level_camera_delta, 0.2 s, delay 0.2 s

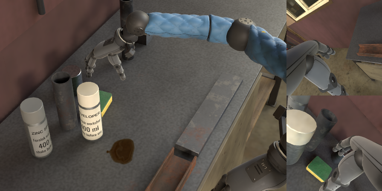R -120 934 1093, 1 100 0, -98 1 22, 92, tips 17 -8 124, 29 101 125, 6 101 125, -17 101 121. L 182 758 499, 0 100 0, 96 0 29, 96, tips 17 13 122, 29 -106 124, 6 -107 125, -18 -107 121. Camera 1097, 0 69 73, 100 0 0

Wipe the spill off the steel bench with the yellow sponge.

R466558515501510501501t500500500i500500500m500500500r500500500 L499500500
